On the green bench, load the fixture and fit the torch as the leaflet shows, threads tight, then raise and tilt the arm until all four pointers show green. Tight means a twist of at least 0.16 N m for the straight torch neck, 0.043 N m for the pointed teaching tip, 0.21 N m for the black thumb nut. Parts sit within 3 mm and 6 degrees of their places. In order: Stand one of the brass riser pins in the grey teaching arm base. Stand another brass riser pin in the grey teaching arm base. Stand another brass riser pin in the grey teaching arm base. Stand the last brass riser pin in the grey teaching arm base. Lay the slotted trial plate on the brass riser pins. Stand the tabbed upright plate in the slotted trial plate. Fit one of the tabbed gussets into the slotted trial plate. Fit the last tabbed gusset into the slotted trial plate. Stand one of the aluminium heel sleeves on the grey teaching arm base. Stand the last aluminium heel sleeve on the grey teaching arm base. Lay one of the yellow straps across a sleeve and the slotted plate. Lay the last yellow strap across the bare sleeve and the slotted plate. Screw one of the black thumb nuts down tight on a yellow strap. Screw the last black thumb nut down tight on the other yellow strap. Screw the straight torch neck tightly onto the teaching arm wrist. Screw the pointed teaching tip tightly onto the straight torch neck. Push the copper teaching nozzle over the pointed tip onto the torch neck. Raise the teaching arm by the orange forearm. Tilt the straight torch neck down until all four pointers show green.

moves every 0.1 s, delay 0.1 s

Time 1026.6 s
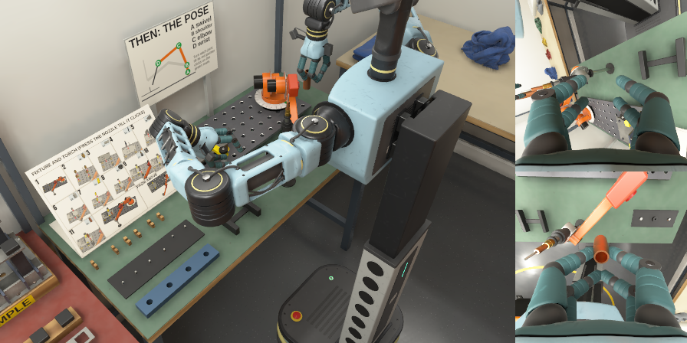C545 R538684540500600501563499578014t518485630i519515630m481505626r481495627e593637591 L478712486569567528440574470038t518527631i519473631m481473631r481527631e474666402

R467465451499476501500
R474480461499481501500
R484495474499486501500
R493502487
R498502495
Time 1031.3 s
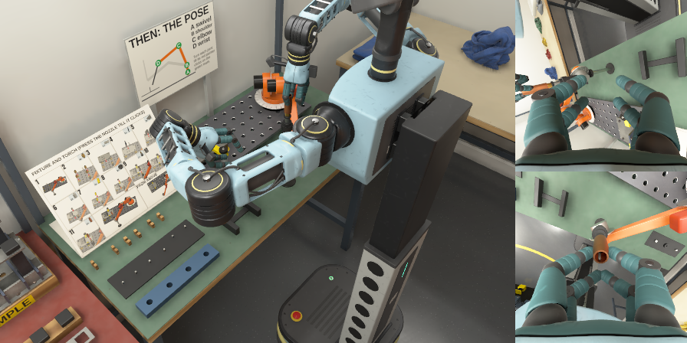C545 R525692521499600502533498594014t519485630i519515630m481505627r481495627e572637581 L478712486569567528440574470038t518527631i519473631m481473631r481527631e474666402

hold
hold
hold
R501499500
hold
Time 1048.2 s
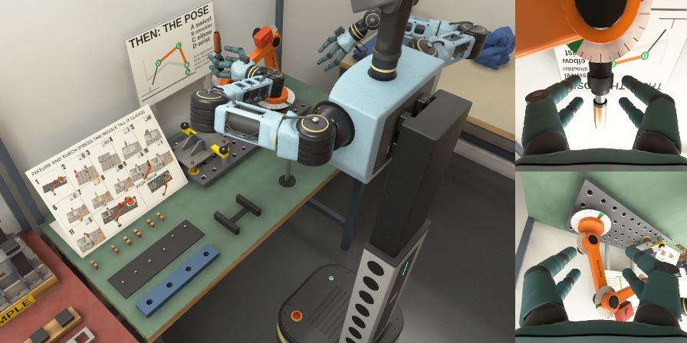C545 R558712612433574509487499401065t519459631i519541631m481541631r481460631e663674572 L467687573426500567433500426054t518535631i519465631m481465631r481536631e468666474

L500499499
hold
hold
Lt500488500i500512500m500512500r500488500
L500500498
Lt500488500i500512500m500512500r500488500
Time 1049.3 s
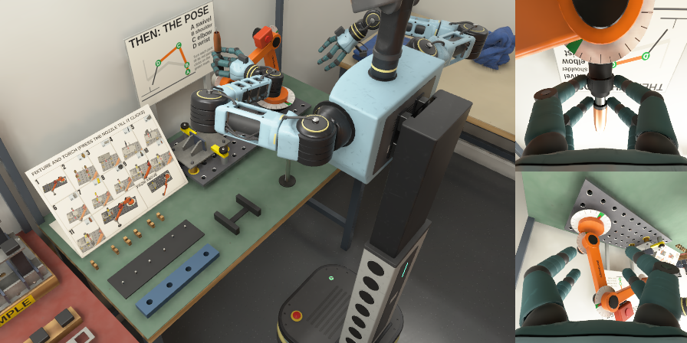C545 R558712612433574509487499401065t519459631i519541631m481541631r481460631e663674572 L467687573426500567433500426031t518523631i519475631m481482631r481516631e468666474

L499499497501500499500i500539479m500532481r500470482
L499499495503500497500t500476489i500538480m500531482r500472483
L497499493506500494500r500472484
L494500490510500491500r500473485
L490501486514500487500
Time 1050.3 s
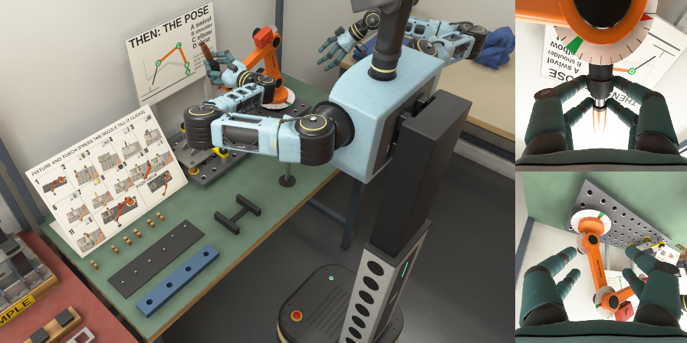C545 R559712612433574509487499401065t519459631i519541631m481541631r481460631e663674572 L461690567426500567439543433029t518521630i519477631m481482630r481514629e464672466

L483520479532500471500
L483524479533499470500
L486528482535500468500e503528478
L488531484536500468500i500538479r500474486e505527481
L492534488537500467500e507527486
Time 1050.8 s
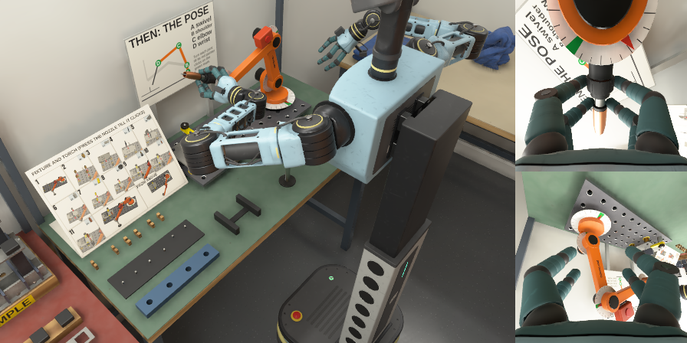C545 R558712612433574508487499401065t519459631i519541631m481541631r481460631e663674572 L454699559426500567469589466029t518521630i519477631m481482630r481514629e464683455

L494536491536500467500
L498535496536500467500
L502535499535500468500
L505533502534500469500e515527503
L508531505533500471500e515525506
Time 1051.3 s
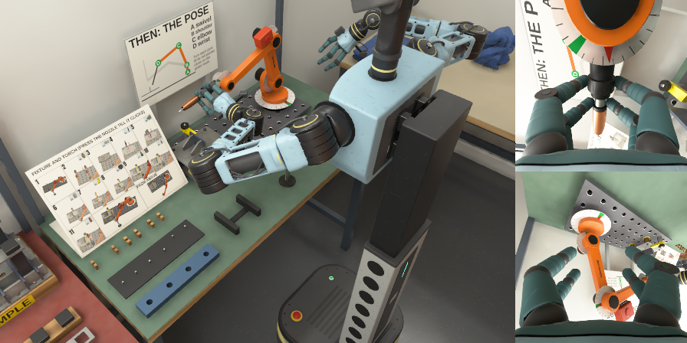C545 R559712612433574509487499401065t519459631i519541631m481541631r481460631e663674572 L453714558426500567515597517028t518522630i519478630m481483630r481515629e468696450

L509527507530500473500e515522509
L511524509528501475500i500536481r500475487e516522510
R500498498 L511519509525501477500e515519510
L511516509522501480500
L510512508518500483500
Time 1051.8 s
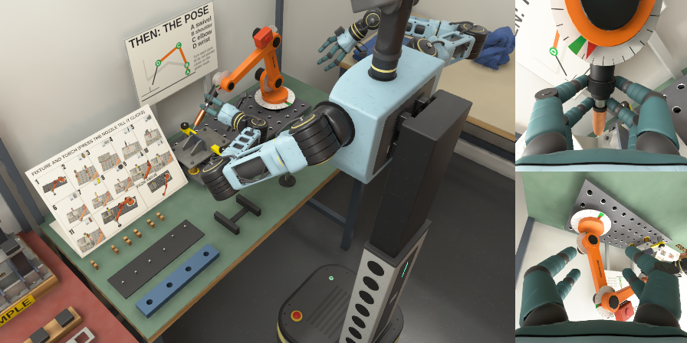C545 R558712612433574509487499401065t519459631i519541631m481541631r481460631e663674572 L457725562426500567548570553028t518522630i519478630m481483629r481515629e474705454

L509509506515500487500
L507506505511500490500
L506504503507500493500
L503501501504500496500
L502500499
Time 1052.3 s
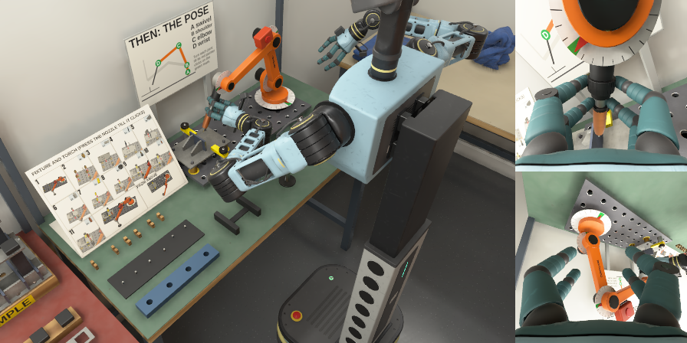C545 R558712612433574509487499401065t519459631i519541631m481541631r481460631e663674572 L459728565426500567558551564028t518522630i519478630m481483629r481515629e479710457

Lt501475489i499536480m499529484r499474486
hold
hold
L500499497
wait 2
L499498498
L499497499500501500500
L498496500
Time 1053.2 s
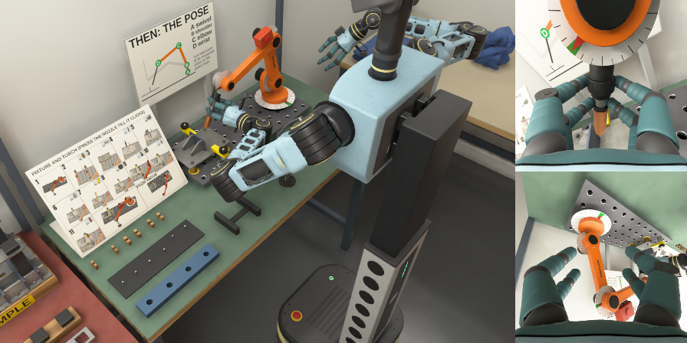C545 R559712612433574509487499401065t519459631i519541631m481541631r481460631e663674572 L460728566426500567558550564028t518522630i519478630m481484629r481516629e479710457

L498496501501502500500
hold
hold
L500497499
hold
hold
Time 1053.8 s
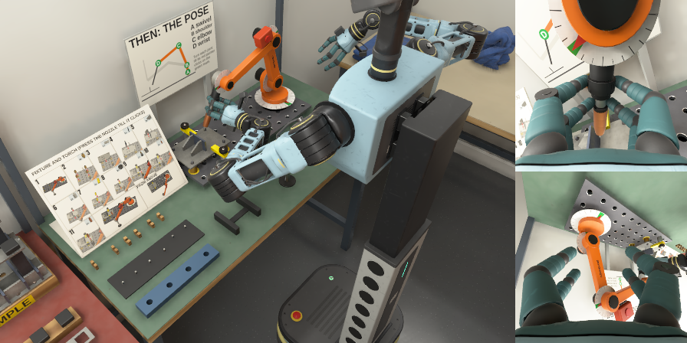C545 R558712612433574509487499401065t519459631i519541631m481541631r481460631e663674572 L459728566427500568560549564028t518522630i519478630m481484629r481515629e479710457

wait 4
L501498500
hold
Li499537479m499528485r499474487
L500498499
hold
hold
Lt500487496i500520492m500515494r500486495
Lt500499500i500499500m500499500r500501500
Lt500502500i500498500m500498500r500502500
L501498498500500500500t500504500i500496500m500496500r500504500
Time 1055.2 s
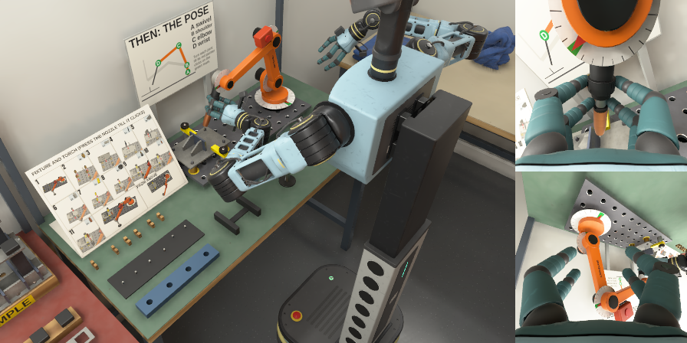C545 R558712612433574509487499401065t519459631i519541631m481541631r481460631e663674572 L459727566427500568560549564030t518523630i519477630m481483629r481516630e479710457

L505499495t500510500i500490500m500486500r500515500
L510500489t500517500i500484500m500481501r500520501e499500495
L519500480t500512501i500488501e499502489
L527500473t500505501m500490501e500504484
L535500466i500498500e503507480
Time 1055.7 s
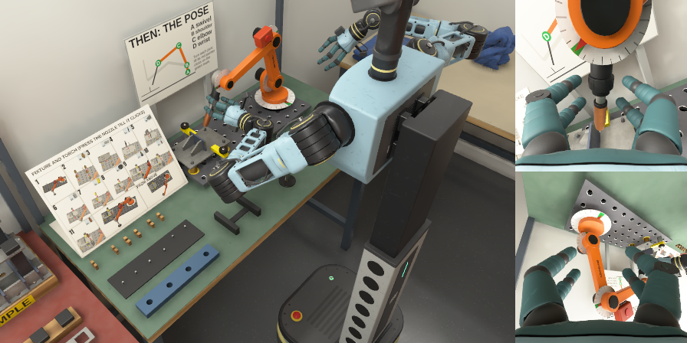C545 R558712612433574509487499401065t519459631i519541631m481541631r481460631e663674572 L462727564427500569560549563058t518538630i519464631m481467630r481533631e479710455

L540500462e505508479
L539500462e506508480
L536499465m500499500e506507483
L528499472e505506488
L520500479
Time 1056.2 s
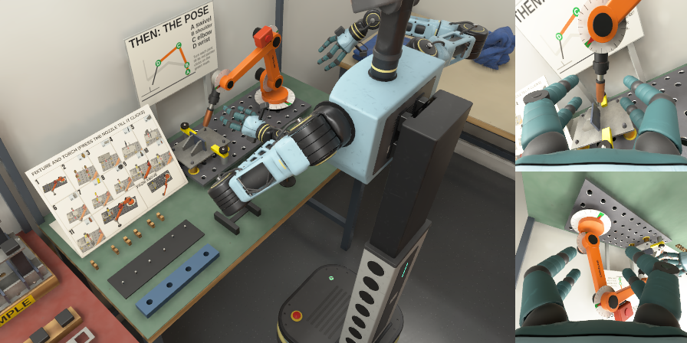C545 R559712612433574509487499401065t519459631i519541631m481541631r481460631e663674572 L478727549427501569560549563060t518538631i519462631m481463631r481537631e480713446

L511500488
hold
hold
hold
L500500498
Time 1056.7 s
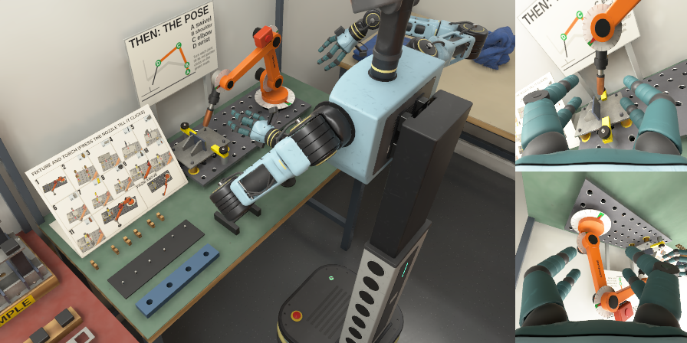C545 R558712612433574509487499401065t519459631i519541631m481541631r481460631e663674572 L483727545427500568560549563060t518538631i519462631m481462631r481538631e481714444

hold
hold
hold
hold
L500501499
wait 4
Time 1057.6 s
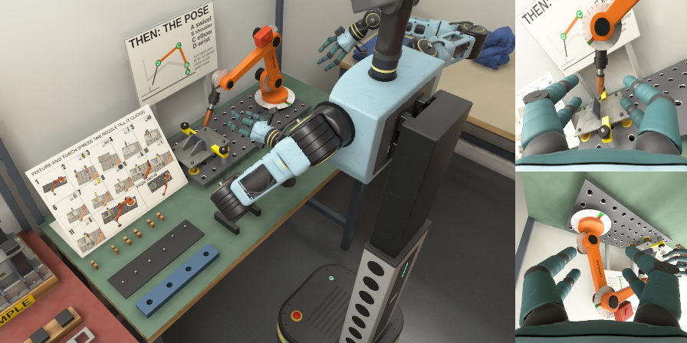C545 R558712612433574509487499401065t519459631i519541631m481541631r481460631e663674572 L483727544427500568560549563060t518538631i519462631m481462631r481538631e481714444

L500499498
hold
hold
hold
hold
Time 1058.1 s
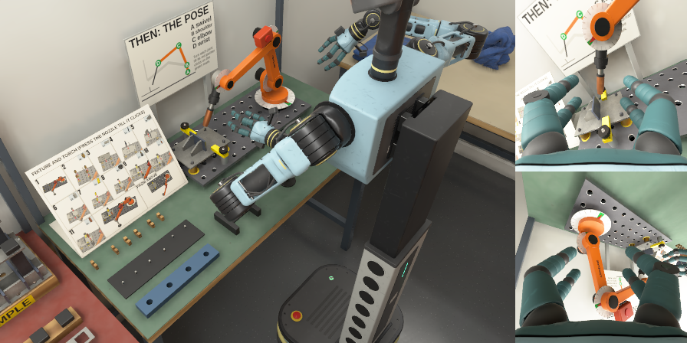C545 R558712612433574509487499401065t519459631i519541631m481541631r481460631e663674572 L483727544427500568560549563060t518538631i519462631m481462631r481538631e481714444

hold
hold
hold
hold
hold
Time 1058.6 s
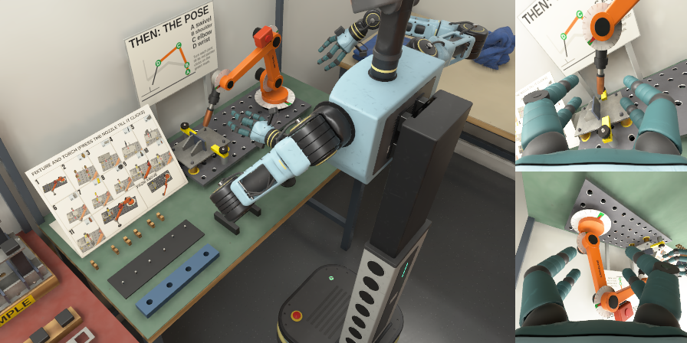C545 R558712612433574509487499401065t519459631i519541631m481541631r481460631e663674572 L483727544427500568560549563060t518538631i519462631m481462631r481538631e481714444

done
